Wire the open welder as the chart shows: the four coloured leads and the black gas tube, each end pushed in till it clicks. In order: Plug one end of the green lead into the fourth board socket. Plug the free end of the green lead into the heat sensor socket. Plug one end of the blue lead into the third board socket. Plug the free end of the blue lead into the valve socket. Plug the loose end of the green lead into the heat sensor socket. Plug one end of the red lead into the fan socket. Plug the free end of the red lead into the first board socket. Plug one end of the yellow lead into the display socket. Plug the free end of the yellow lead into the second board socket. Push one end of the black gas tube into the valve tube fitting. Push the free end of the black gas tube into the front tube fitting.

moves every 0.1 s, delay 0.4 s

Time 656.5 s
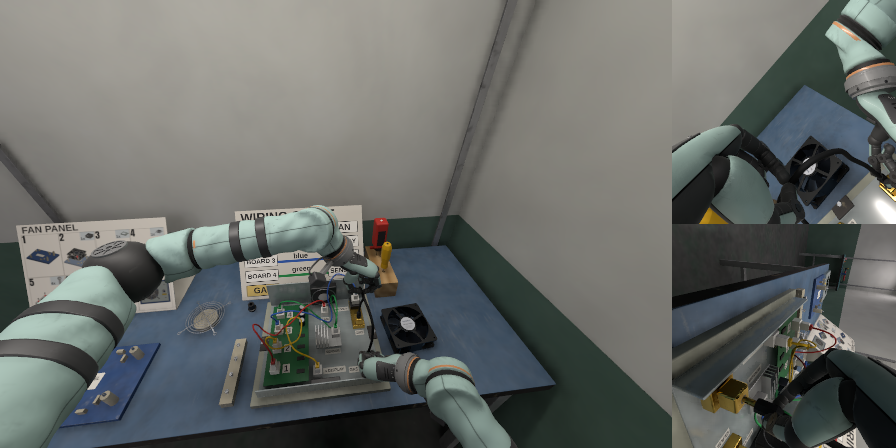C535 R520636315493565576401501489001t513531603i513550604m505538553e583628228 L515601331500600500401500489000t515468591i516454591m505463553e424558306

L500500499
R499500499 L500500499
hold
hold
hold
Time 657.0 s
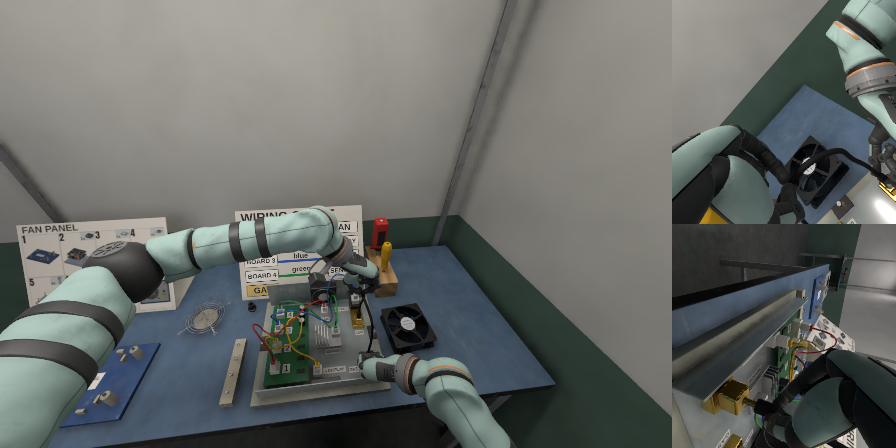C535 R520637315493565576401501489001t513531603i513550604m505538553e583628228 L515601331500600500401500489000t515468591i516454591m505463553e424559306

hold
hold
R500499500
hold
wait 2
R500500499
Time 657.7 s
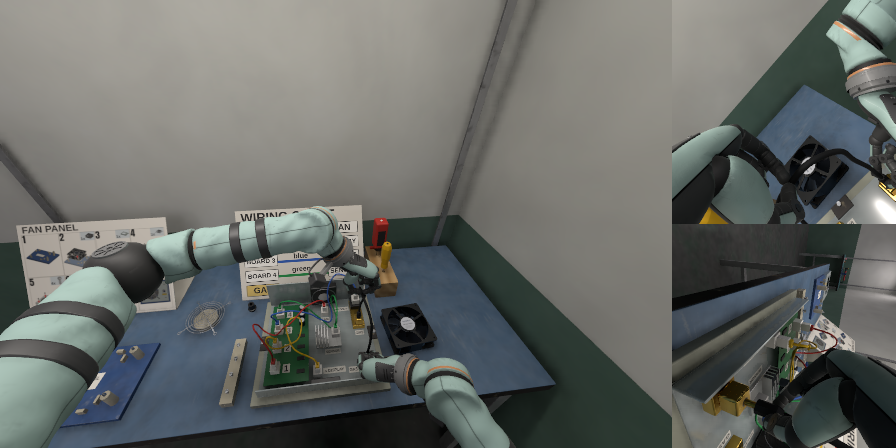C535 R520637315493565576401501489000t513531603i513550604m505538553e583628228 L515601331500600500401500489000t515468591i516454591m505463553e424559306

R501501499 L499500499
hold
R501501499 L500500499
L500501499
R501501499 L500501499
L501501499
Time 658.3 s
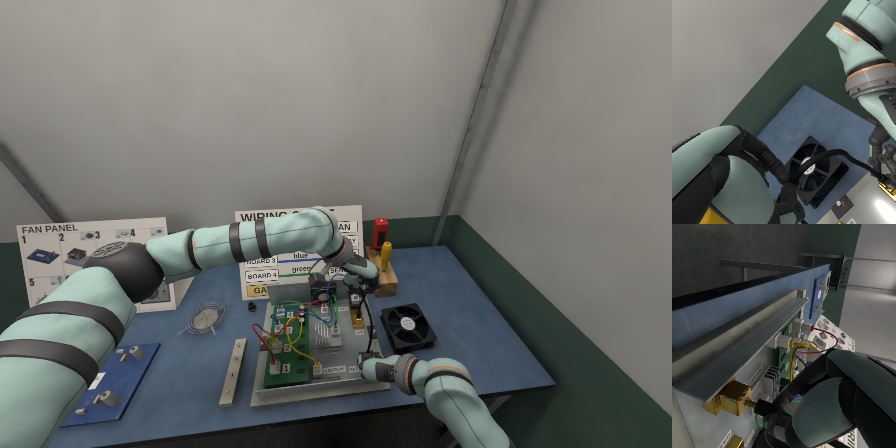C535 R520637315492565576401501489000t512531603i513550604m505538553e583628228 L515602331500600500401500489000t515468591i516454591m505463553e424559306

R501502500 L501501499
hold
hold
hold
R500500499 L500500499
